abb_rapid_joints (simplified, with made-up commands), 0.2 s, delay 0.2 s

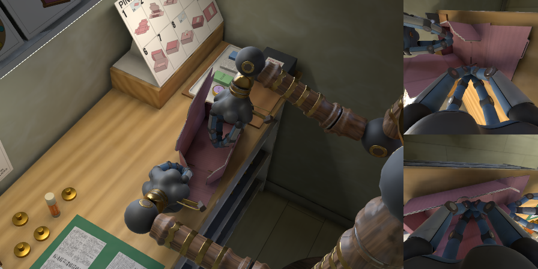R joints 18 6 -26 108 21 -105 -35, 577 -100 849, 7 32 -95, 64 72 29, 3, tips 0 -10 180, 7 0 177, 3 12 181, -7 2 180. L joints 49 6 -46 90 64 -85 -37, 615 62 842, 16 -85 -50, -76 22 -61, 0, tips 0 10 179, 9 0 180, 0 -9 180, -9 0 180. Torso joints 458. Base. Camera 171 737 1983, 32 -56 -77, -85 -53 4
T_ROB_R: MoveAbsJ [17.9,5.5,-25.9,108.1,20.8,-104.9,-34.8], v10, fine, tool0;
T_ROB_R: g_MoveTo 2.8;
T_ROB_R: Set_thumb [0.0,-10.5,180.4];
T_ROB_R: Set_index [7.1,-0.3,177.4];
T_ROB_R: Set_middle [3.3,11.9,181.2];
T_ROB_R: Set_ring [-6.8,2.1,179.7];
T_ROB_L: MoveAbsJ [48.7,6.0,-45.8,90.4,63.5,-85.3,-37.2], v10, fine, tool0;
T_ROB_L: g_MoveTo 0.0;
T_ROB_L: Set_thumb [0.0,10.1,179.4];
T_ROB_L: Set_index [9.1,0.4,180.3];
T_ROB_L: Set_middle [0.2,-9.4,180.5];
T_ROB_L: Set_ring [-9.0,0.2,180.5];
Set_torso [458.2];
Set_base [0.0,0.0,0.0];

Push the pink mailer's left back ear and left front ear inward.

T_ROB_R: MoveAbsJ [17.9,3.6,-25.9,110.2,19.9,-105.3,-34.9], v50, fine, tool0;
T_ROB_R: g_MoveTo 0.0;
T_ROB_R: Set_thumb [0.0,15.6,163.2];
T_ROB_R: Set_index [-23.9,-0.3,154.4];
T_ROB_R: Set_middle [-0.1,-26.6,152.9];
T_ROB_R: Set_ring [27.5,-0.1,151.9];
T_ROB_L: Set_thumb [0.0,-14.7,162.6];
T_ROB_L: Set_index [-27.7,0.4,152.3];
T_ROB_L: Set_middle [0.2,27.5,152.6];
T_ROB_L: Set_ring [27.9,0.3,152.5];
Set_base [0.0,0.1,0.0];
